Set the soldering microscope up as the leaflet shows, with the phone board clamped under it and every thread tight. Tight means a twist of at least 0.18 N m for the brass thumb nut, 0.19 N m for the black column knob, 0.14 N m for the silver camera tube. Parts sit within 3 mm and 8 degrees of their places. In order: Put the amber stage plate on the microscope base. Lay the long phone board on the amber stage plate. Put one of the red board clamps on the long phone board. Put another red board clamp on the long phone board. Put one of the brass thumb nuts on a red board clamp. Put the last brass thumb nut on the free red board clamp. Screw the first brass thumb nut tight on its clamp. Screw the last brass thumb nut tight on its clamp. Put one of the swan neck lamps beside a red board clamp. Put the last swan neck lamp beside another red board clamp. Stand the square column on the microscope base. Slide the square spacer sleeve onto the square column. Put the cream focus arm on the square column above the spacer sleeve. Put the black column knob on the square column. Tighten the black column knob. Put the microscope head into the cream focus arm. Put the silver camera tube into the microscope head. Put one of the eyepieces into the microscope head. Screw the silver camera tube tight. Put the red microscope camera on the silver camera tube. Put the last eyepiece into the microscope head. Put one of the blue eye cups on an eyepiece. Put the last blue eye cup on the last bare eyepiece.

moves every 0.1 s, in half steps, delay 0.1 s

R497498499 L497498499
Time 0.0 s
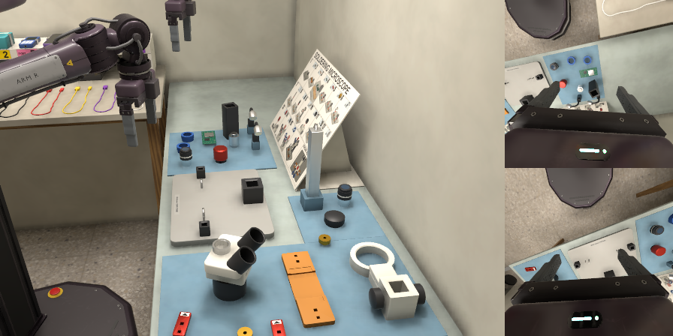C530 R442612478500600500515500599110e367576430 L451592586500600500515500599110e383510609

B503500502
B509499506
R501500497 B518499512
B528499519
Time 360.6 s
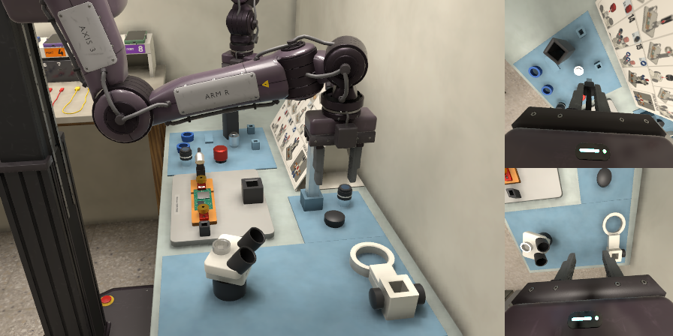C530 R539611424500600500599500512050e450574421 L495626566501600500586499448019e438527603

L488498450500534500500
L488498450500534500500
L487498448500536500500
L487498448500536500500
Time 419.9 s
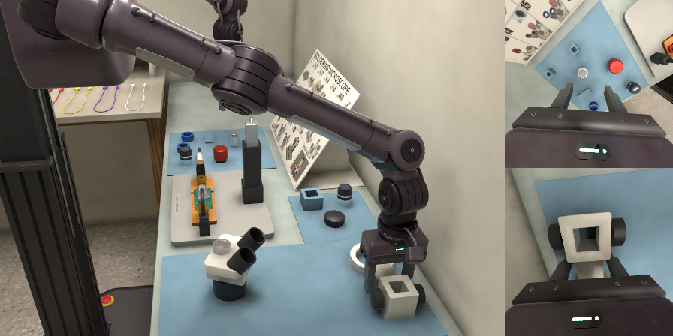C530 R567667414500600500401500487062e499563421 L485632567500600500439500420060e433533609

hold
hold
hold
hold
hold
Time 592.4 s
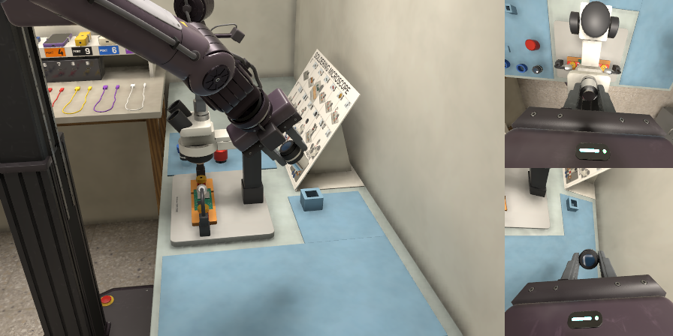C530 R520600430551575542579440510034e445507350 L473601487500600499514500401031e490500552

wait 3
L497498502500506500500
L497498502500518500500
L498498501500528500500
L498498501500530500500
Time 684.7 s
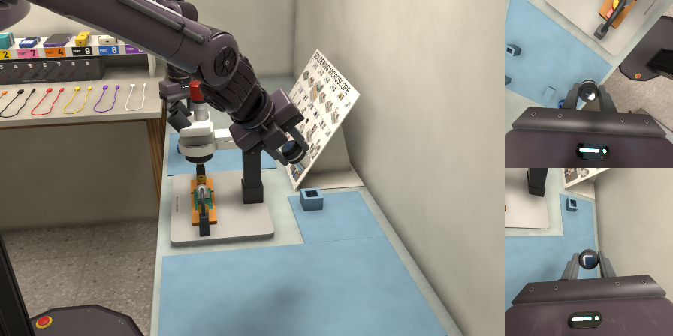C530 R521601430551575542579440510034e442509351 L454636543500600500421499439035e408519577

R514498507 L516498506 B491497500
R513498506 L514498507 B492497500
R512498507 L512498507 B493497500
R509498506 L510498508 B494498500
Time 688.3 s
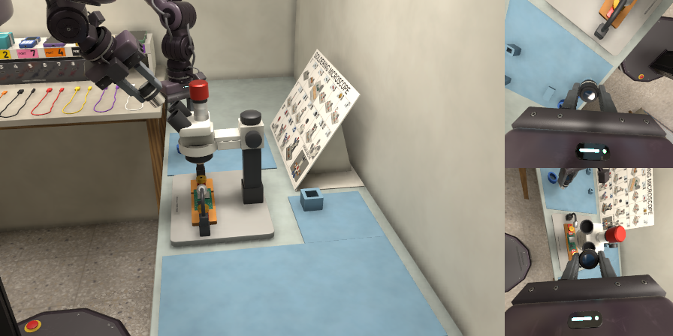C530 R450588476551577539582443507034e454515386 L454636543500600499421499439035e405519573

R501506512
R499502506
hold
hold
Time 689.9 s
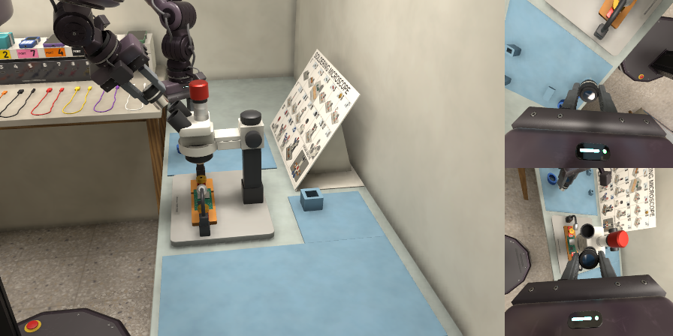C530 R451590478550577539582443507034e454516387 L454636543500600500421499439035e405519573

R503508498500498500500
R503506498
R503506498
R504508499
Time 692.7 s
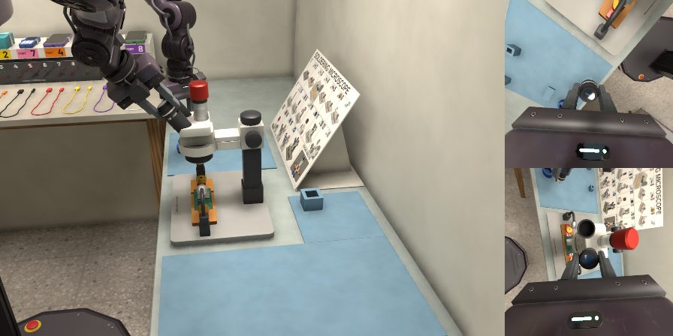C530 R458600479550577540582443508034e454516384 L454636543500600500421499439035e405519573

R501504494
R501504494
R501504494
R501504494
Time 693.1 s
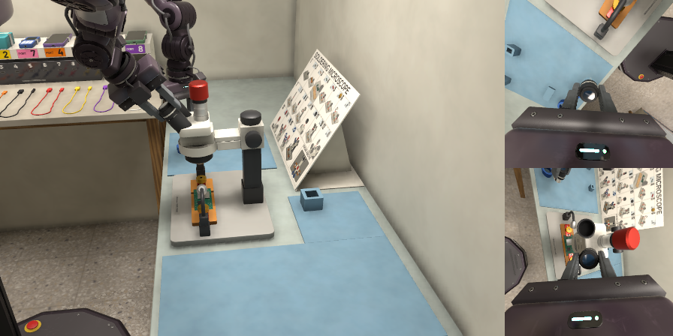C530 R458600479550577540582443508034e454516384 L454636543500600500421499439035e405519573

R502506496
hold
R498498497
hold
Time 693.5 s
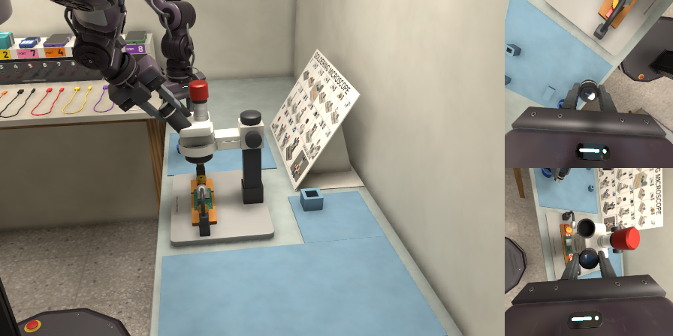C530 R458600479550576540581442508034e454516384 L454636543500600500421500439035e405519573

R498500497500500500500
hold
hold
hold
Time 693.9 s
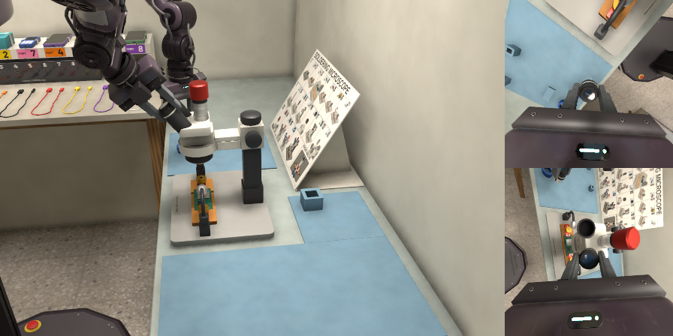C530 R458600479550577540581442508034e454516384 L454636543500600500421499439035e405519573

R499500496498502501514
R499500496498502501513
hold
R498500497
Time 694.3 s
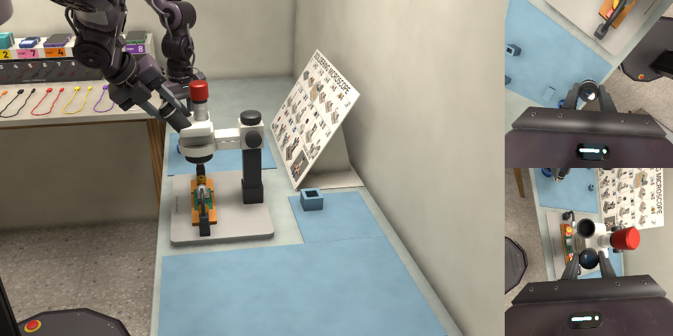C530 R458600479550577539582443508045e454516384 L454636543500600500421499439035e405519573

hold
hold
hold
hold
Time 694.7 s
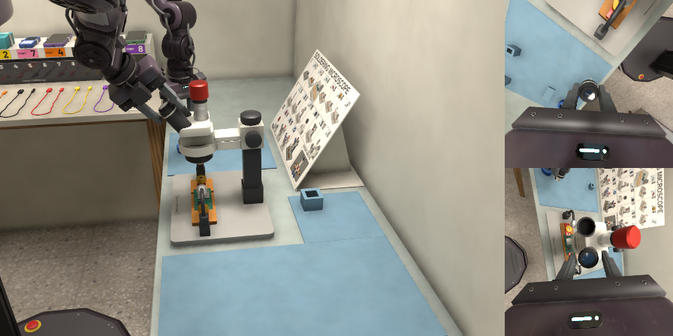C530 R458601479550577539582443508047e454516385 L454636543500600500421499439035e405519573

hold
R493490493502500499505 L497486495501502497500
R488482489 L493474490501504494500
R483472485 L490462485503508491500
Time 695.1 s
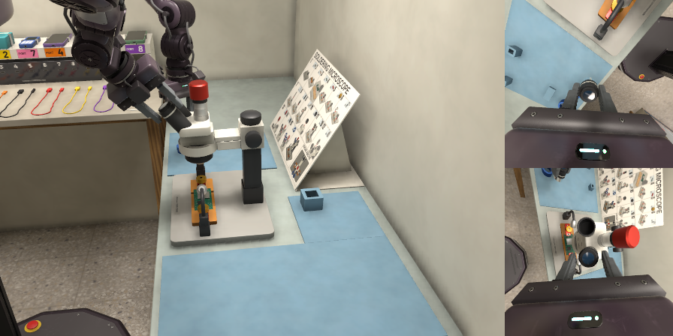C530 R457599478550577540582443507047e454516383 L454633542502600500420501440035e403518574

R477466480500498500508 L487452480504510488500
R480462470501500502500 L484438480504512485500
R488464460502504503500 L483430478504512485500
R508474444507512507500 L483428478504512485500
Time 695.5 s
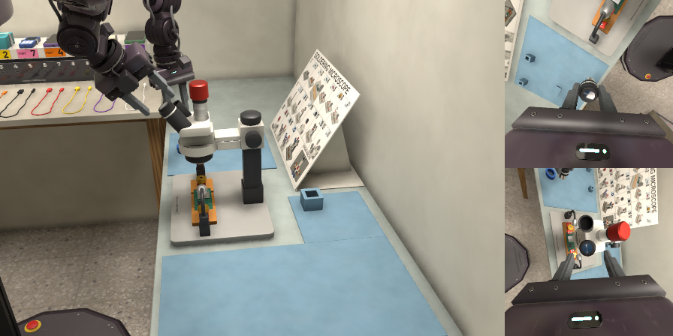C530 R454590470550577540583444505055e452513377 L450619537514599503415514449035e394513579

R530486429511518512500 L484432477503514483500
R541494417511522517500 L487436470505514482500
R544496415513522516500 L488438465506514484500
R548498417513522516500 L489448455508516483500
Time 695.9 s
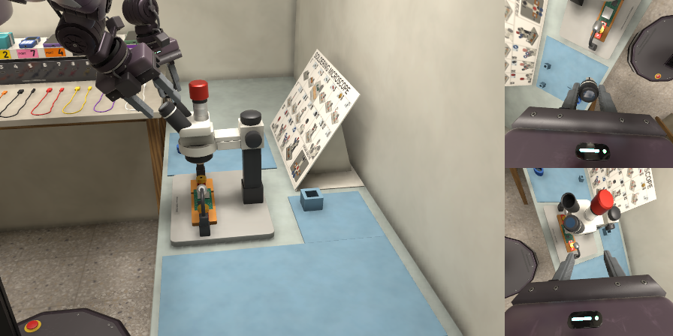C530 R463589452547579539588455486055e442509354 L448605530528596504413527459035e386509582

R551502425511522517504 L492456445508518483500
R558510439504526517500 L494460441509518484500e535494491
R566516451498528516500 L496462440511516483500
R570520460496528515500 L496464440509516482500
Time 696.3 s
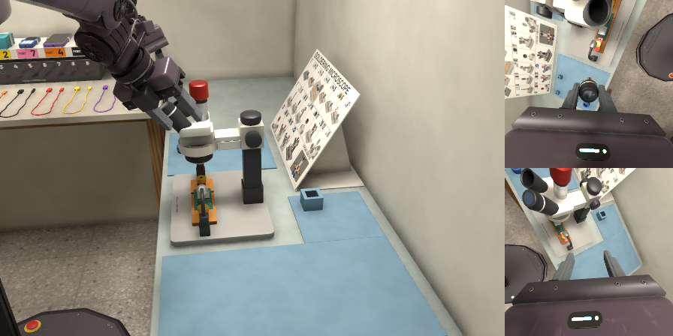C530 R477592439544584532588466467055e435507346 L447596517541591506413541473035e392508580

R570524465494530516500 L493466440508516483500
R569522466494530516500e531494535 L493462440509518482500
R568520464494528516500 L493460440509518482500
R568522462494528516500 L497472442507514486500e599486436
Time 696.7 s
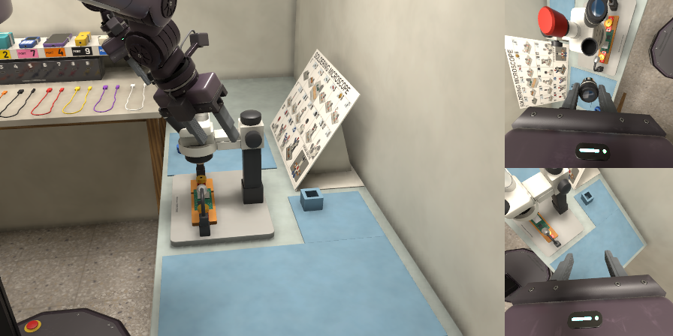C530 R491596433539590521584475451059e440507352 L446589506553585506416553486035e407508573

R569524463496530515500e529506540 L503484447508510490500e600476423
R575518464496530515500 L510496457506504494500e577474429
R574518467494528513500 L510506462e556478441
R560520474494524513500 L507512471e538486456
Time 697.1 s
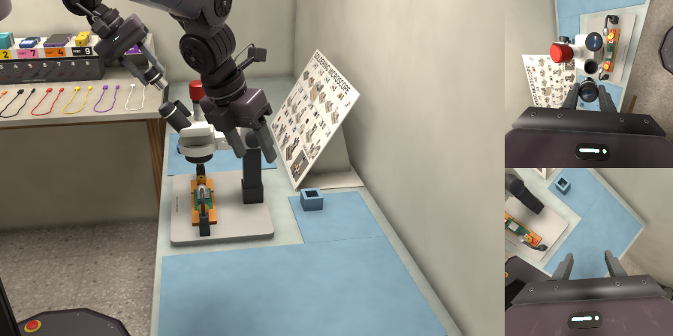C530 R508602424531595509573482434059e446507362 L448588495557582506419557492035e425503557

R547510480495520511500 L505510479e523488470
R532504486497514507500e516514535 L501506487e514490481
R519502492498508504500 L499502491e508490487
R507500496
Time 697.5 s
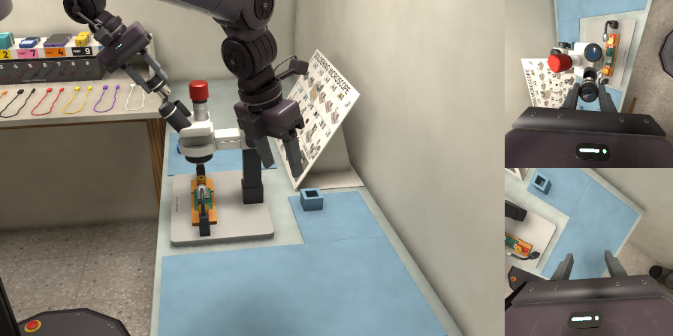C530 R517604421525597504566486426059e450509369 L450590492557582506419557492035e430501551

hold
hold
hold
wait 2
L496498498
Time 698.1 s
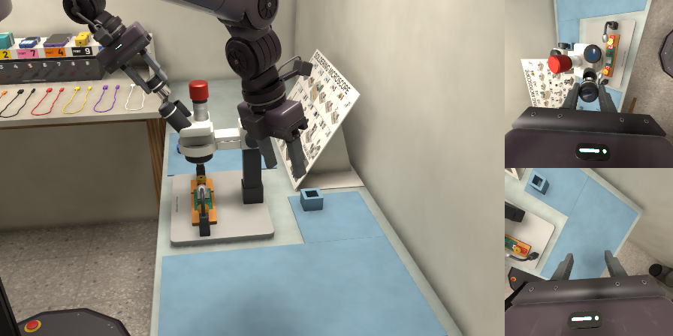C530 R517604421525597503566485426059e450509369 L450590492557582506418557492035e430500551

R498498501
hold
hold
L496502498500502500500e498494501
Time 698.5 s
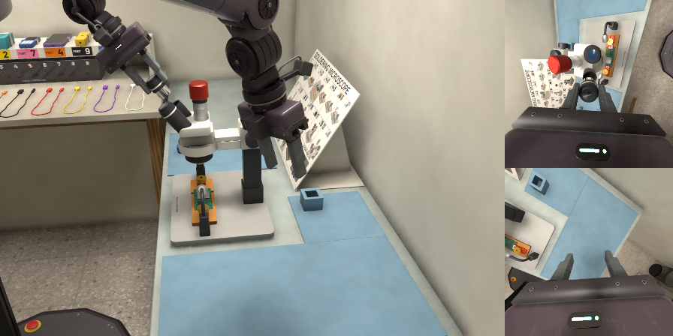C530 R517604421525597503566485426059e450509370 L450590492557582506418557492035e430500551

L498506497
L502508499
L504510499
L504512499
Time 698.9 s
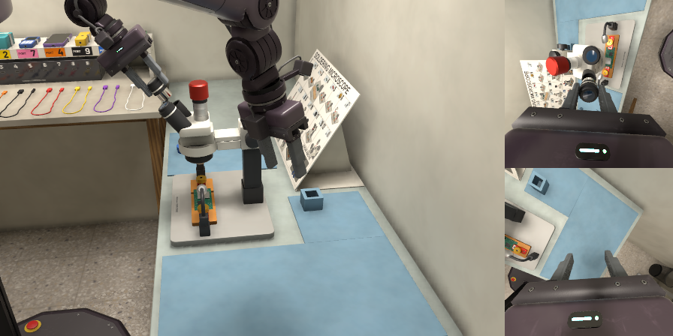C530 R517604421525597503566485426059e450510370 L451592492557582505418557492035e430501551

L504510499
L504508499
L502506499e498496501
L499502498
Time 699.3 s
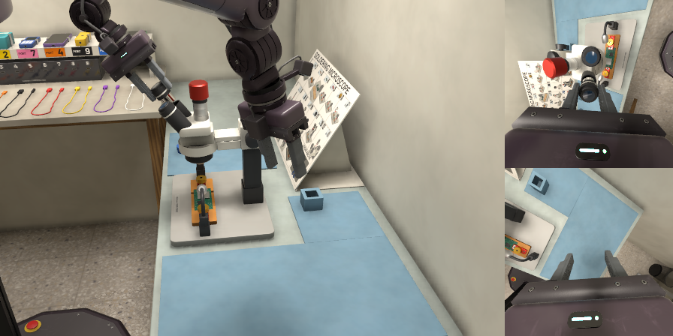C530 R517604421525597503566485426059e450509370 L452594492557582505418557492035e430501551

L499498498
hold
L497498499
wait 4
L498500501
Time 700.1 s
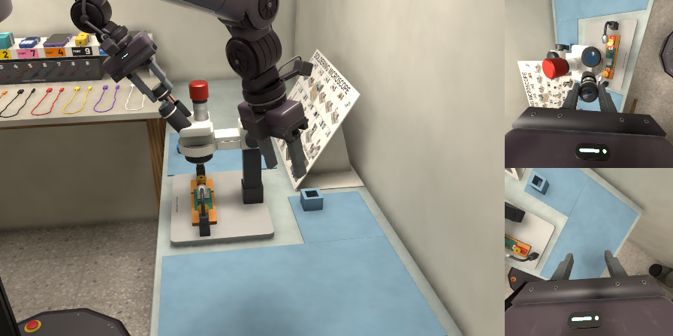C530 R517604421525597503566485426059e450509370 L452595491557582505418557492035e430501551

L498502501
L498502501
L500502500
L500502500
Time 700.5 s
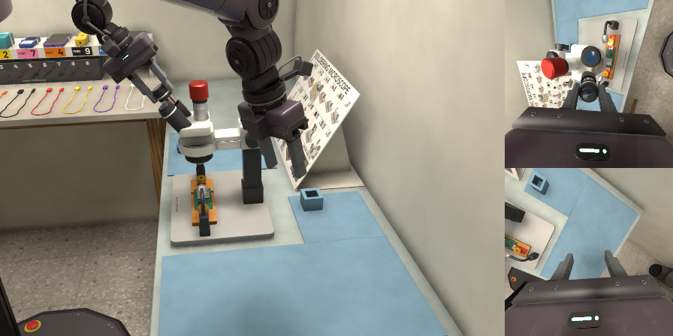C530 R517604421525597503566485426059e450509370 L453595492557582505418557492035e429502552

L497502499
L498502501
L500502500
L502502499
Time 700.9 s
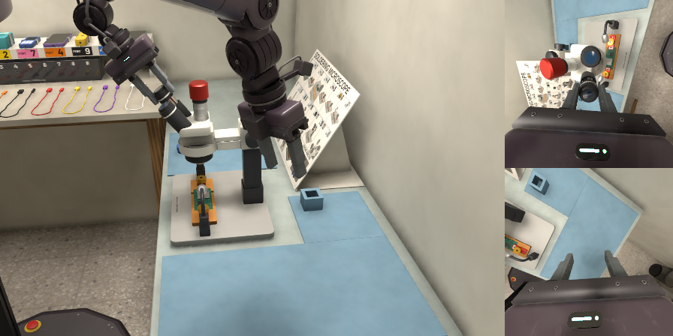C530 R517604421525597503566485426059e450509370 L454596492557582505418557492035e429502552

L501502497
L499504498
L500504500
L500504500
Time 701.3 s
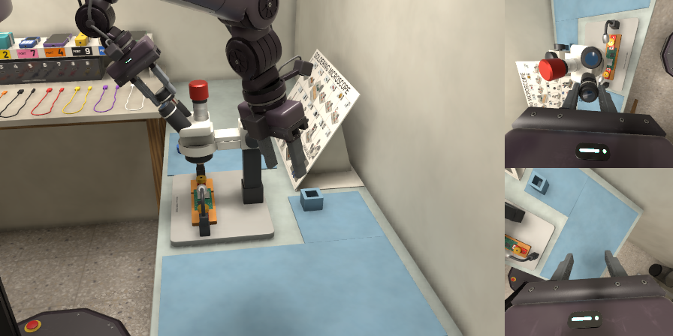C530 R517604421525597503566485426059e450509370 L454598492557582505418557492035e429502552

L502504499
L503506501
L503506501
L502504499
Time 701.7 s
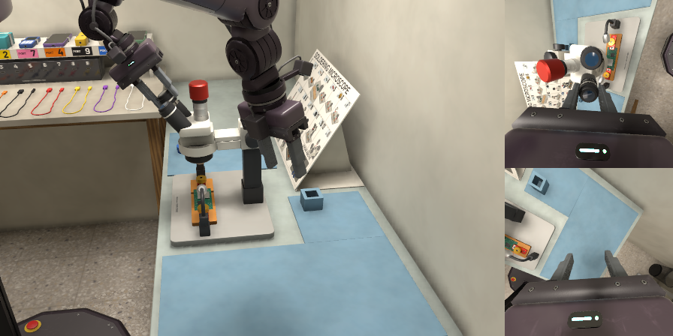C530 R517604421525597503566485426059e450509370 L455599492557582505418557492035e429503553

L500502500
L500502500
hold
L500500500
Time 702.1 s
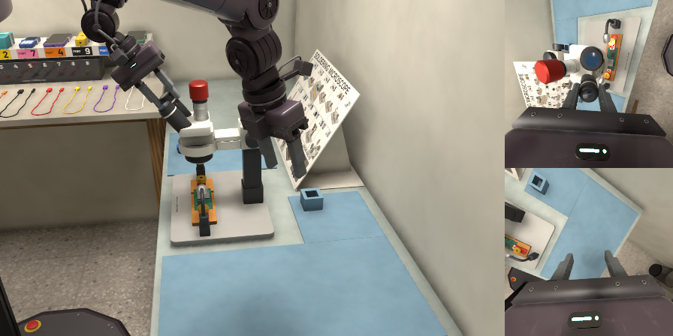C530 R517604421525597503566485426059e450509370 L456600492557582505418557492035e429503553

L500502500
L500502500
L502504499
R498500501 L502506499
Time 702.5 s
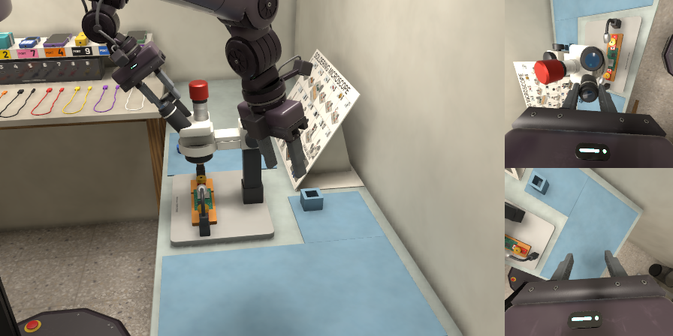C530 R517604421526597503566485426059e450509370 L456600492557582506419558492035e429503553

R500500500 L497498499
hold
hold
R496496501
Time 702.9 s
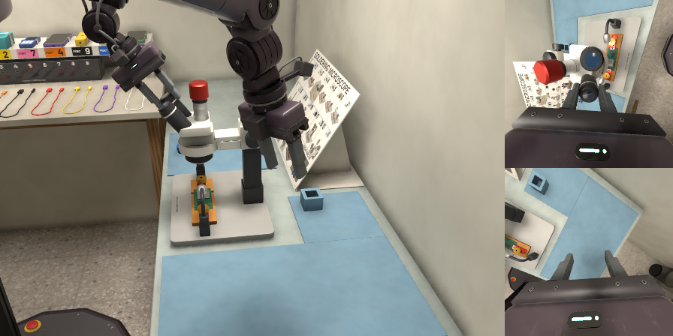C530 R517604421525597503566485426059e450509370 L456600492557582505418557492035e429503553

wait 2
L499500498
L499502498500500500514
L499502498500500500513
hold
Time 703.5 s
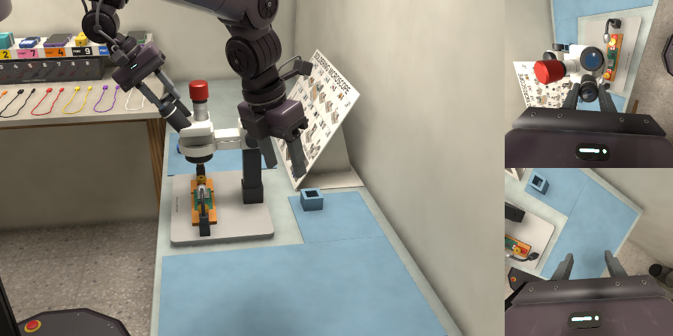C530 R517604421526597503566485426059e450509370 L456600492557582506418557492035e429503552

hold
hold
hold
hold
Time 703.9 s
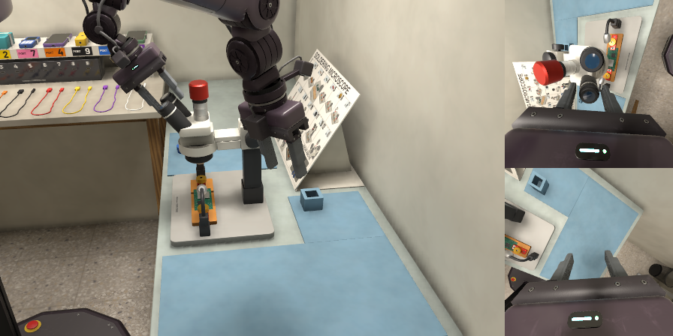C530 R517604421525597503566485426059e450509370 L457601492557582506418557492048e429504552

hold
hold
hold
L493490500500500500504
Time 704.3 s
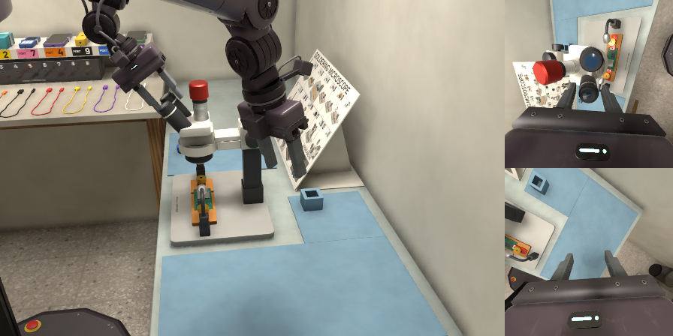C530 R517604421526597503566485426059e450509370 L457601492557582505418557492048e429504553

L484482498
L476472497
L470466498500498500508
L471470514498496504500
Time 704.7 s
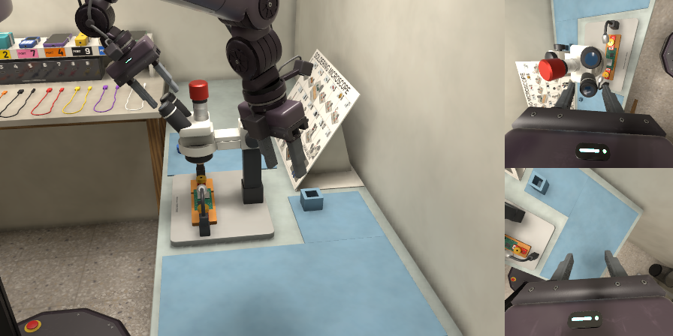C530 R517604421525597503566485426059e450509370 L451594492556582505418557491056e429502552

L477482534497494507500
L485506563496490512500
L488528583492486517500
L491534590491486518500e378518598
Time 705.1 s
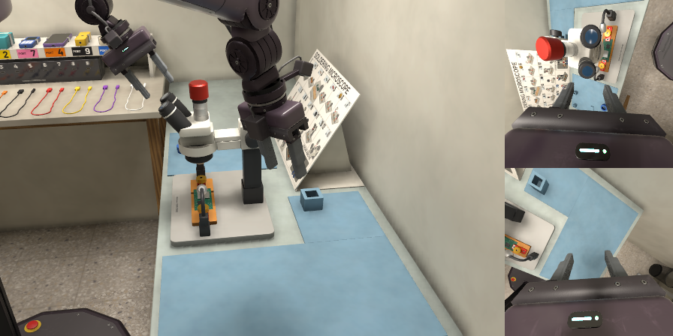C530 R517604421525597503566485426059e450509370 L449597507547588506414547482056e415500567

L492534592491486518500
L491534590491484518500
L491534583491486518500e414518536
L493540579493486519500
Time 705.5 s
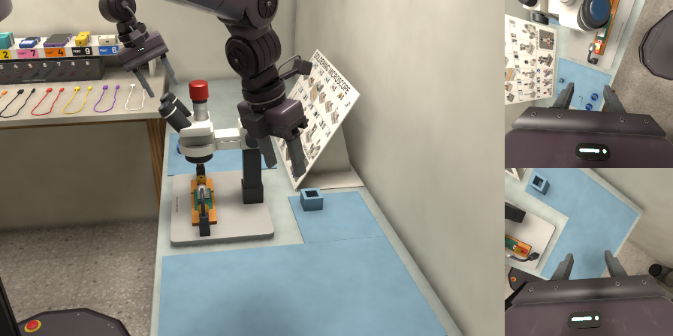C530 R517604422526597503566485426059e450510370 L447604524535594504411534471056e391504581

L496548577495486518500
L501558569495488518500
L501570562495488518500
L501570559497488517500
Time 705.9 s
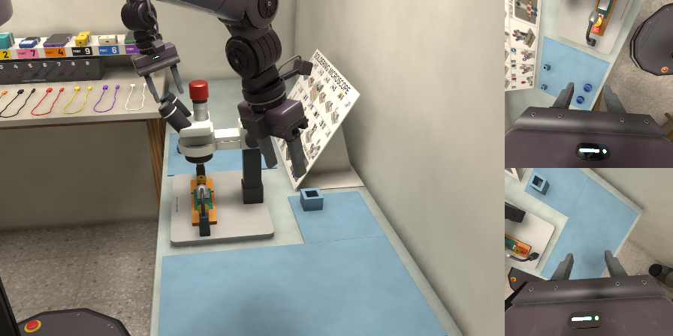C530 R517604422526597503566485426059e450510369 L448620542519598503411519459056e388507582

L500568560496488515500
L500568560496488515500
L500568560497486517500
L499568556497488517500e539538479
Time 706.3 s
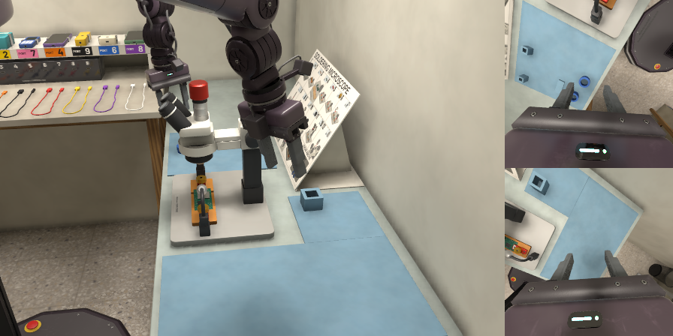C530 R517604422526597503566485426059e450510369 L448634555508600501413507451056e395512579

L497570550496488515500
L497566536498492508500
L501558519499498503500
L500548507
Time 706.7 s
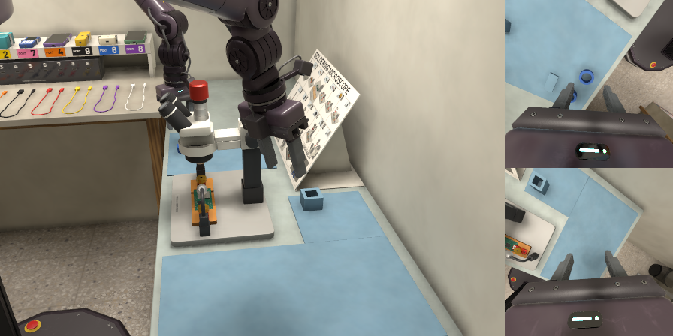C530 R517604422525597503566485426059e450510369 L448650563499600499416499446056e401521574

L500538500
L499526498
L496516498
L497506499
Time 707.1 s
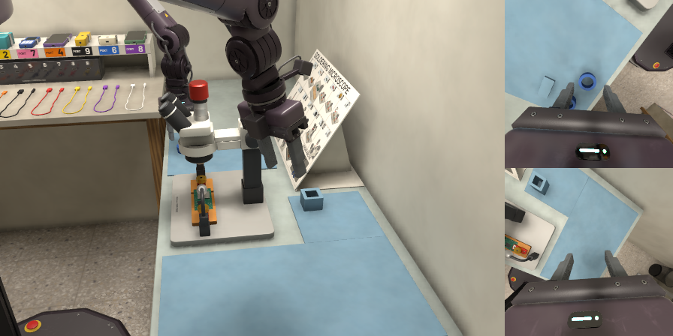C530 R517604422526597503566485426059e450510369 L448656563500600499416499446056e404525572

hold
L499498498
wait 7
L499504498500500500503
L499512498
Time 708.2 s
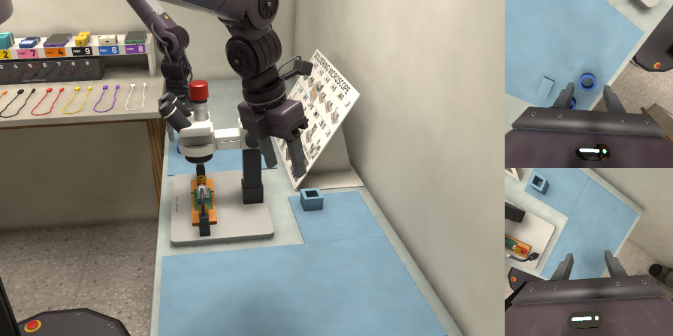C530 R517604422526597503566485426059e450510369 L448657563500600499416499446056e404526571

L500522500
L500528500503498501500
L497530499503500501503
L497528499502500499495
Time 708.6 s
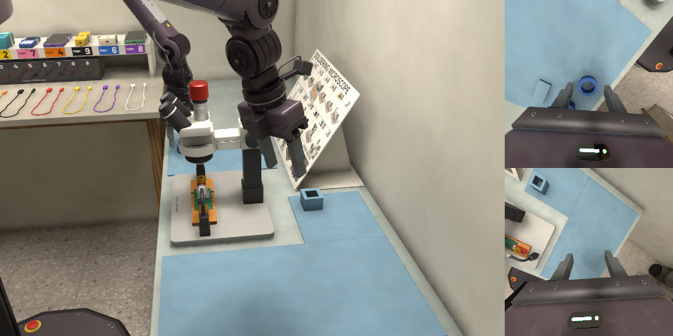C530 R517604422525597503566485426059e450510369 L448664563499600500416500446059e407530568

L497522499
L502514499
L499506498500500500505
hold
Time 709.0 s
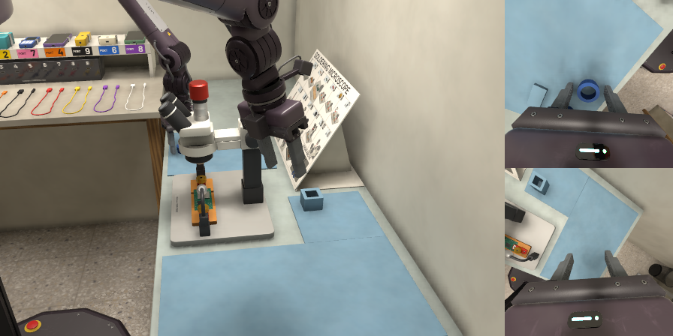C530 R517604422526597503566485426059e450510369 L449667563499600500416500446054e408533565

hold
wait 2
L500496500500500500496
hold
L500498500500500500472
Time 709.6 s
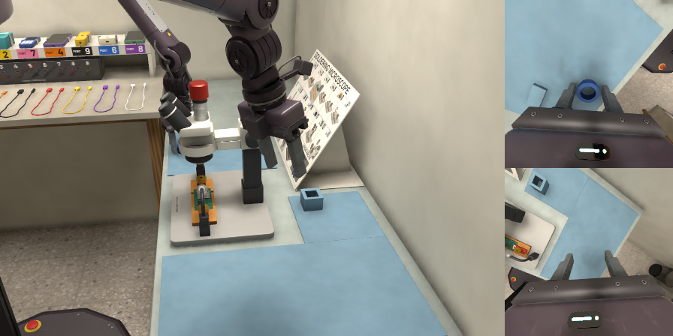C530 R517604422526597503566485426059e450510369 L449667564499600500416499446050e408533565

hold
L499498498
hold
hold
hold
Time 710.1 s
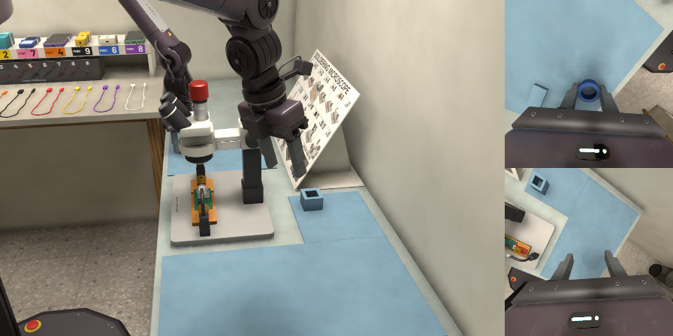C530 R517604422525597503566485426059e450510369 L449667564499600500416499446039e408533565

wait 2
L499486498
L499474498
L499458498
L497444499
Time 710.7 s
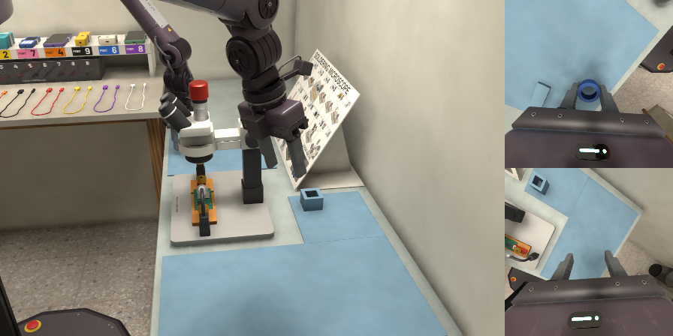C530 R517604422525597503566485426059e450510369 L449660564500600500416500446039e406529568

L498432497
L495426489501502497500
L494422473503506493500
L495420457504510488500
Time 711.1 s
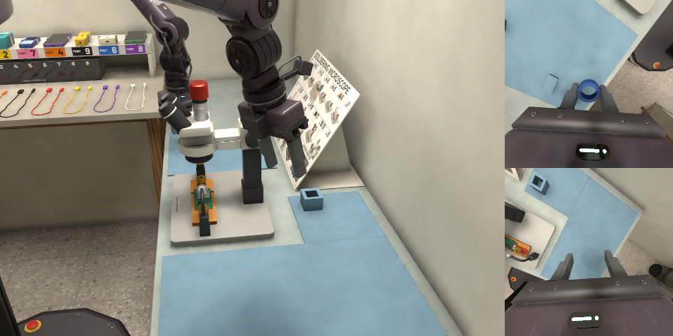C530 R517604422525597503566485426059e450510369 L448646561502600501415503448039e400519576

L496418447503510486500e467458522
L494418441503510486500
L493416440504512485500
L493416440504512485500
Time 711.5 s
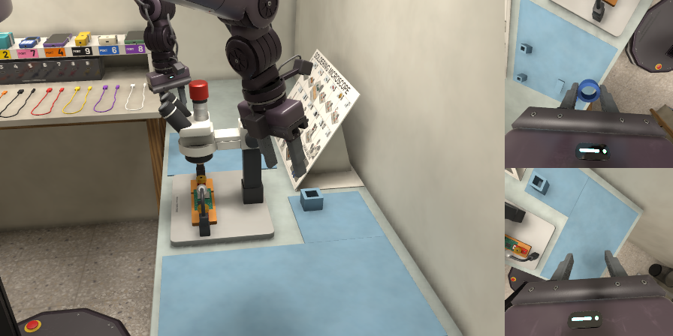C530 R517604421525597503566485426059e450509370 L448627549514599503412514455039e390511581

L493418440504512485500
L492422438504512485500
L494422437503512483500
L495426436503512483500
